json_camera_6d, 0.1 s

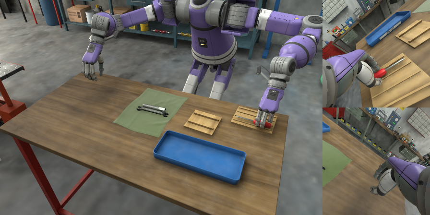R -284 -143 1099, 4 80 60, -42 56 -71, 30, tips 15 24 124, 21 70 125, 4 69 125, -12 70 122. L 394 54 967, 4 80 60, 51 -53 68, 25, tips 15 -27 124, 24 -67 125, 6 -66 126, -10 -40 66. Base. Camera 1510, -4 -80 -60
{"right": {"position": [-0.284, -0.143, 1.099], "rotation": [0.905, 0.223, -0.362, -0.422, 0.559, -0.713], "gripper": 0.030, "thumb": [0.015, 0.024, 0.124], "index": [0.021, 0.070, 0.125], "middle": [0.004, 0.069, 0.125], "ring": [-0.012, 0.070, 0.122]}, "left": {"position": [0.394, 0.054, 0.967], "rotation": [-0.861, -0.274, 0.428, 0.507, -0.534, 0.677], "gripper": 0.025, "thumb": [0.015, -0.027, 0.124], "index": [0.024, -0.067, 0.125], "middle": [0.006, -0.066, 0.126], "ring": [-0.010, -0.040, 0.066]}, "base": [0.000, 0.000, 0.000]}

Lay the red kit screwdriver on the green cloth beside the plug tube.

{"right": {"position": [-0.284, -0.143, 1.099], "rotation": [0.905, 0.223, -0.362, -0.422, 0.559, -0.713], "gripper": 0.030, "thumb": [0.015, 0.024, 0.124], "index": [0.021, 0.070, 0.125], "middle": [0.004, 0.069, 0.125], "ring": [-0.012, 0.070, 0.122]}, "left": {"position": [0.394, 0.054, 0.968], "rotation": [-0.861, -0.275, 0.428, 0.507, -0.534, 0.676], "gripper": 0.017, "thumb": [0.015, -0.031, 0.124], "index": [0.024, -0.062, 0.125], "middle": [0.006, -0.061, 0.126], "ring": [-0.010, -0.040, 0.066]}, "base": [0.000, 0.000, 0.000]}
